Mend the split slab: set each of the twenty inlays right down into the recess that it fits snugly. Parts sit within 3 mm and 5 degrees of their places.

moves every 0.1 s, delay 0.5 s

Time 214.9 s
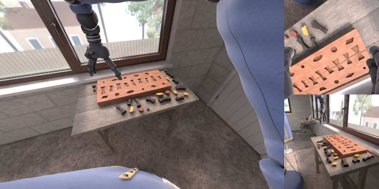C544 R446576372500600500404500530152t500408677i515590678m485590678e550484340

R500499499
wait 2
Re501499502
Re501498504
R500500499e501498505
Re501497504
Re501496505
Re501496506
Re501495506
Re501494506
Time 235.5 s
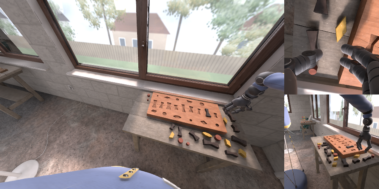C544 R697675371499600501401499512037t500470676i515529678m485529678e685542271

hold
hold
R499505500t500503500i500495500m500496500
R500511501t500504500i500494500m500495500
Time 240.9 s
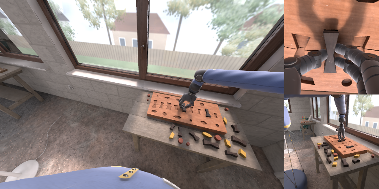C544 R601679392499600504403498523011t500482676i515514678m485516678e662550309

R499499500
hold
hold
R499499500500500499500t500509497i500493498m500493498
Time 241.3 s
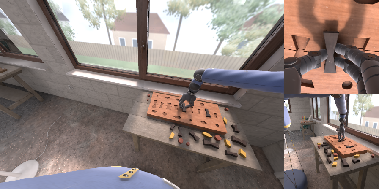C544 R601680391498600500403498523011t500481676i515514678m485516678e661550311

R499500500t500502499i500498499m500498499
Rt500499500i500501500m500501500
Rt500498500i500502500m500502500
Rt500497500i500503500m500503500
R499498499t500495500i500507500m500506500
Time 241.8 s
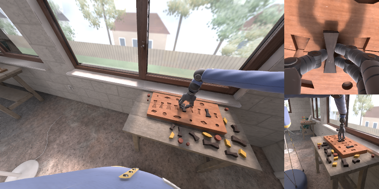C544 R601680391498600500403498523011t500481676i515514678m485516678e661551311

R500492499t500484500i500517500m500514500
R503485497t500487500m500513500
R515484491t500492500
R530487485
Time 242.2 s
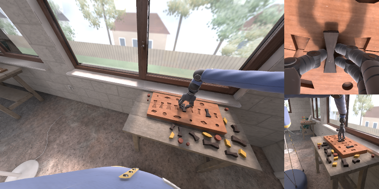C544 R601680392499600500403499523016t500479676i515516678m485519678e660551311

R545493477500499500500
R556499471e530496459
R559501469
R558499470
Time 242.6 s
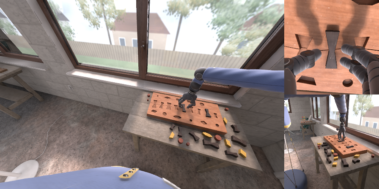C544 R604676390499600500403499523044t500465676i515532678m485532678e663548308

R560498472
R561497473500499499500e519498461
R558496472e518496460
R555496469e517499459
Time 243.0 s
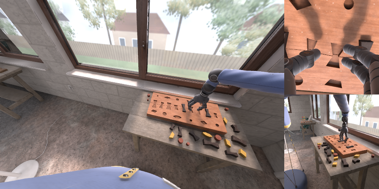C544 R624675380499600501402499522045t500465676i515533678m485533678e672546296

R556496468e515499460
R558497468499500499500
R558498469
R555500469
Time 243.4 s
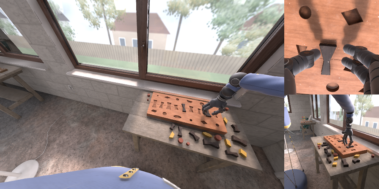C544 R650674368499600501402499521045t500465676i515533678m485533678e683545276

R547508473500499499500e506506475
R537516479e503505487
R522514488500500498500
R510507494
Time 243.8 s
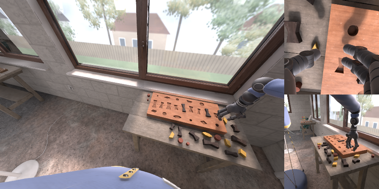C544 R679674353499600500402499521045t500465676i515533678m485533678e691545253

hold
R499499499
hold
hold
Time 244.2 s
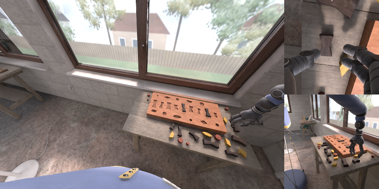C544 R696679344500600500402499520045t500465676i515533678m485533678e693547245

R499505498t500504500i500495500m500495500
R498512497
R498515497t500504500i500495500m500495500
R498515499500500500500t500504500i500495500m500495500
R498511500t500504500i500495500m500495500
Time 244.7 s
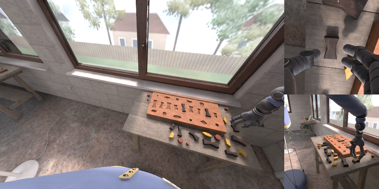C544 R697680343500600500402500520045t500465676i515533678m485533678e693547244

R498506499t500504500i500495500m500495500
Rt500504500i500495500m500495500
Rt500504500i500495500m500495500
R499498500t500504501i500495500m500495500
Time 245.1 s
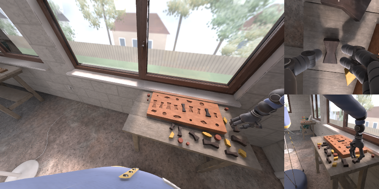C544 R697686342500600500402500520036t500469676i515528678m485528678e693550246

Rt500504501i500494500m500495500
Rt500502499i500497499m500498499
Rt500507497i500494498m500495498
R498499499t500513494i500490495m500491496
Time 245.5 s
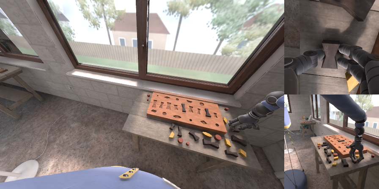C544 R697689342500600500402500520026t500474676i515523678m485523678e693551246

Rt500514494i500489495m500491496
R498497499t500515495i500489496m500490497
R499494500t500514495
R498486501
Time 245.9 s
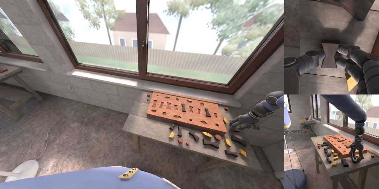C544 R697689342500600500402500520021t500475677i515520679m485519678e693551246

R494477502i500488496
R484466507e499487503
R472461512
R458470518500499500500
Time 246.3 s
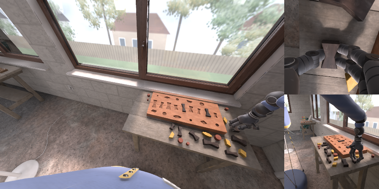C544 R696689342500600500402500520019t500477676i515519678m485519677e693551246

R448485522
R443494525e491498535
R442498525499499501500e488498541
R442498525e488500539
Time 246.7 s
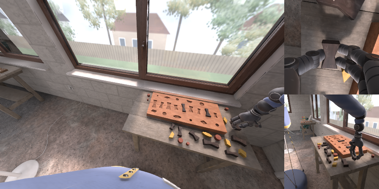C544 R693680344500600500402500520019t500477676i515520678m485519678e693547245

R443498525500499500500e486502540
R443499525500499500500e484503541
R443499525e482503542
R443499525e480503542
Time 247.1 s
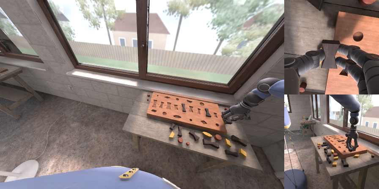C544 R673671353501600501402501520019t500477676i515520678m485519678e691543255

R442500524500499501500e478504542
R442500523e477504541
R443497524501499500500
R442498526501499500500
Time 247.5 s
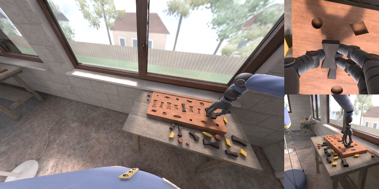C544 R645672366501600500402501518019t500477676i515520678m485519678e682543277

R443499526e468506542
R444499526500499501500e467504540
R445501523e467507537
R455505519501499500500e472509530
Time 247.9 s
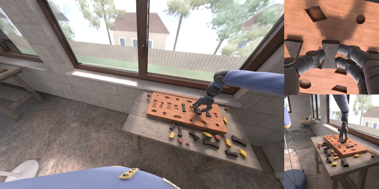C544 R620674377500600500401500517019t500477676i515520678m485519678e672545296

R467509513
R481509506
R492506502
R497501500
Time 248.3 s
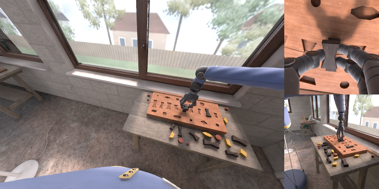C544 R598672387500600499401500516019t500477676i515520678m485519678e661545310

hold
hold
hold
R499500498502499500500
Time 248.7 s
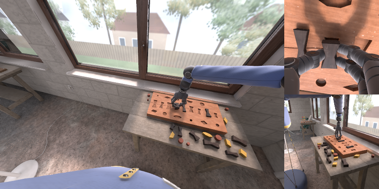C544 R583677393500600500401500515019t500477676i515520678m485519678e651549321

R499501496506499501500
R500501495507499501500
R500501496
R498502498502500500500
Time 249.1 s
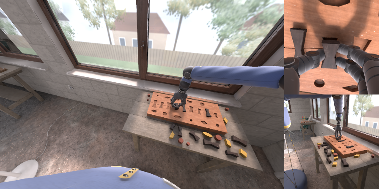C544 R583677394500600500401500515019t500477676i515520678m485519678e651549321

hold
R499500499500500500500
R499499498498500500500
R499500498496500500500
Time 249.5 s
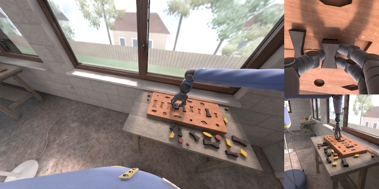C544 R583678393499600507401498513019t500477676i515520678m485519678e655551317

R499501500495500501500
R499501500496500501500
R499499500
hold
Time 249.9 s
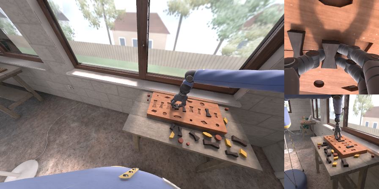C544 R583679392499600507401498514019t500477676i515520678m485518678e655551317

R499499500
hold
hold
R499498500t500507498i500494498m500495498
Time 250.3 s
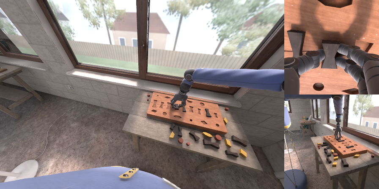C544 R583680393498600502401498513019t500477676i515520678m485519678e653551319

Rt500501500i500499500m500499500
R499498499t500499500i500502500m500502500
R499498499t500497500i500503500m500503500
Rt500497500i500504500m500504500
R499497498t500492500i500509500m500510500
R499491494500499500500t500486500i500514500m500515500
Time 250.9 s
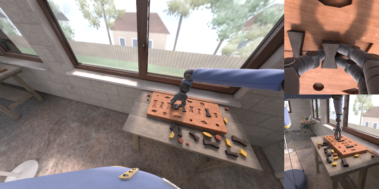C544 R583680393498600502401498514019t500477676i515520678m485519678e653552319

R498486488500497500500t500490500
R496487472500494499500
R495490456499492499500e516493484
R494493446499490499500e518494481
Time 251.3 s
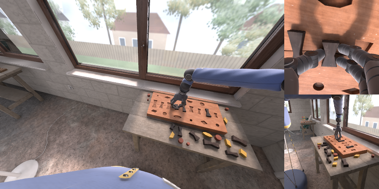C544 R583679393498600502401498514027t500473676i515524678m485523678e653551319

R493496442499488499500e520497479
R493499440499488500500e518500479
R493500441499488500500e518501479
R493500442499488499500e515501482
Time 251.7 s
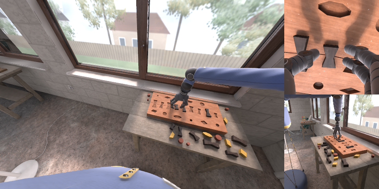C544 R582675384499600502400499507051t500462676i515536678m485536678e658548313

R493499442498488499500
R494500443498488500500
R494504445499489500500e511507485
R494511450499490499500
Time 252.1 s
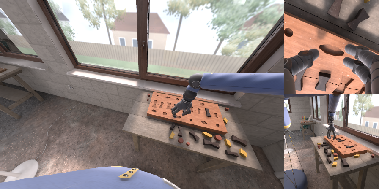C544 R579674359499600502401499490052t500462676i515537678m485537678e666547305

R494515459499492499500
R496512475499495500500
R497506487
R498502495499499500500
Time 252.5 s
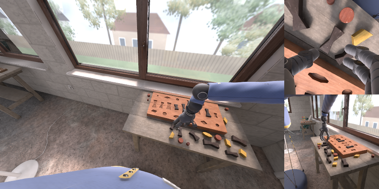C544 R577674334500600501404500472052t500462676i515537678m485537678e671548298

hold
hold
R498505499t500504500i500495500m500496500
R498511498t500505500m500495500
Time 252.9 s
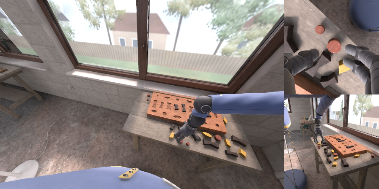C544 R575680319500600501407500462052t500462676i515537678m485537678e672554297

R499514498i500494500m500495500
R499513499t500505500i500495500m500495500e502508498
R499509499t500505500i500495500m500495500
R499505499t500505500i500495500m500495500
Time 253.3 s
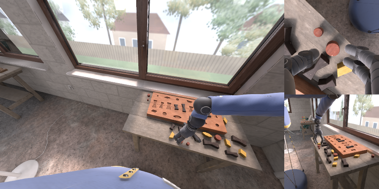C544 R575681318500600500408500461052t500462676i515537678m485537678e672554297

Rt500505500i500495500m500495500
R498500499t500504500i500495500m500495500
Rt500505500i500495500m500495500
R498500500t500499500i500494500m500501500
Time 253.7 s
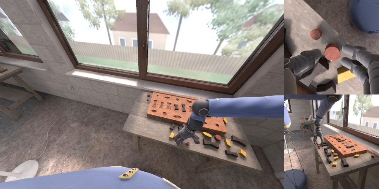C544 R575687318500600500408500462039t500469676i515530678m485530678e671558298

Rt500503499i500498499m500498499
Rt500507497i500496498m500494498
R499498499t500512496i500494497m500491497
R499495499t500509497i500495498m500493498
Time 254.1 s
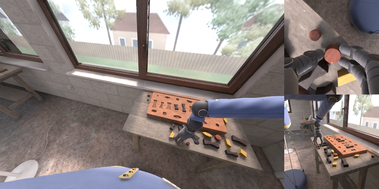C544 R575688318500600500408500462029t500473677i515525678m485526678e671559298

R499486500t500508498
R498478502500499500500
R493472512500493500500
R487470525500487500500i500495498m500493498e489477516
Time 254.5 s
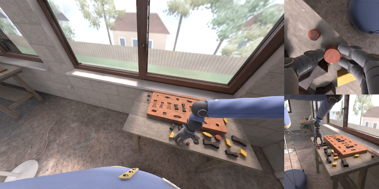C544 R575688318500600500408500462027t500474676i515523678m485525678e671559298

R481481541499479499500t500509497i500494498m500492498e480480527
R476493555500472499500t500510497i500493498m500491498e474489533
R475499563500469500500t500511496m500491497e470496534
R476499565500468500500e469495533
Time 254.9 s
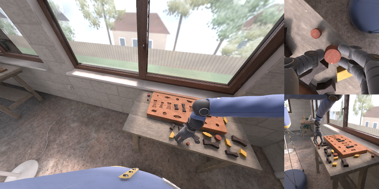C544 R574681319500600500408500460026t500475676i515522678m485525678e670553299

R474500562501468500500e466496533
R473499559501468500500e464495532
R476501551501472500500e467499527
R481501542502478500500e474500520
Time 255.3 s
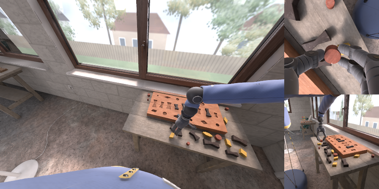C544 R567675336500600500424500435026t500475676i515522678m485525678e662547310

R489501526502487500500e486499511
R495501511501494500500
hold
R499500499501499500500
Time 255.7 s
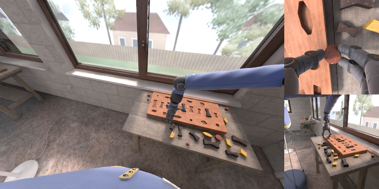C544 R557675363500600499464499407026t500475676i515522678m485525678e646544325

R499499500
hold
hold
R502499499500501503500
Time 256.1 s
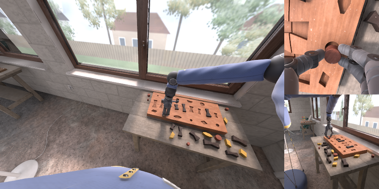C544 R551677376500600499487499401026t500475676i515522678m485525678e638544331

R504499498500501506500
R505500498501500506500
R503501498501500504500
R500502499500500502500
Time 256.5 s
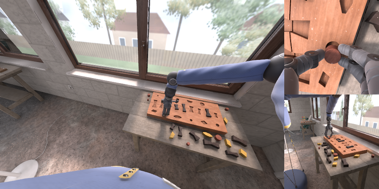C544 R551677376500600500488500401026t500475676i515522678m485525678e637544332

R499501499
R499501499
R500500499500500499500
R500500499500500497500
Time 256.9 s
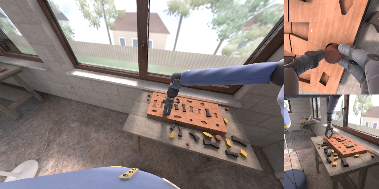C544 R553677376493600501487500401026t500475676i515522678m485525678e644547326

R498500500499500496500
R497501500499500495500
R497501500
hold
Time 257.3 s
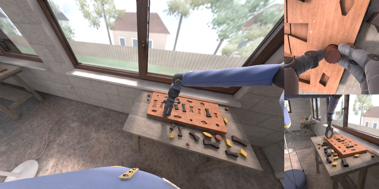C544 R553678376492600500487499401025t500475676i515522678m485525678e645547326

hold
Rt500510497i500492498m500491498
R499500500t500505499i500496499m500496499
Rt500499500i500501500m500501500
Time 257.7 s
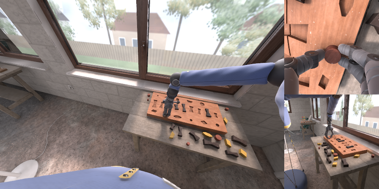C544 R553679376497600499487499401025t500475676i515523678m485525678e641546329

R499500500t500498500i500502500m500501500
Rt500497500i500503500m500503500
Rt500496500i500503500m500503500
R499497499t500492500i500510500m500508500
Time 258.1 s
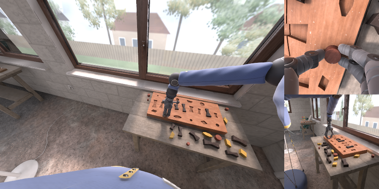C544 R553679376498600499487499401025t500476676i515523678m485525678e640546330

R499491498t500491500i500510500m500506500
R500485495500497500500t500494500i500507500
R501484482500489499500t500498500i500502500
R502487467500479499500
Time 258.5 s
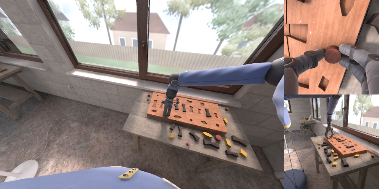C544 R553680376498600499487499401031t500473676i515525678m485528678e640547330

R505492451501469500500e517487485
R508498438501463500500
R510501433500460500500
R511504435499460499500
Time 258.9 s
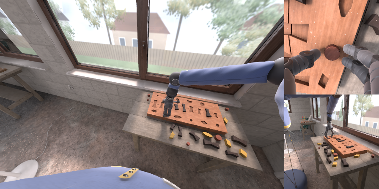C544 R553676375498600499489499401047t500464676i515534678m485534678e641545329

R510509444499466499500e515505486
R507514454499473499500e513510489
R503512471499483500500e508509493
R500508487499491500500e505507496
